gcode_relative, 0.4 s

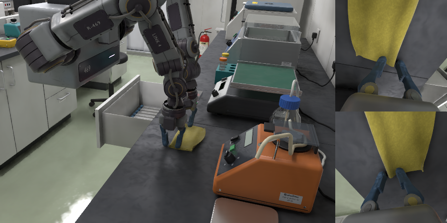R 331 -61 867, 1 0 -100, 100 -3 1, 21. L 335 86 866, 1 0 -100, -100 3 -1, 22. Base. Camera 532 -871 1343, -24 88 -41, 96 28 4

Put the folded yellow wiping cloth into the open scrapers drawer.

T1 G91 G1 X1.1 Y-0.2 Z0.3 A0.1 B0.4 C-0.1 S0.2
T2 G91 G1 X-0.8 Y0.0 Z-0.1 A0.4 B0.1 C0.0 S0.4
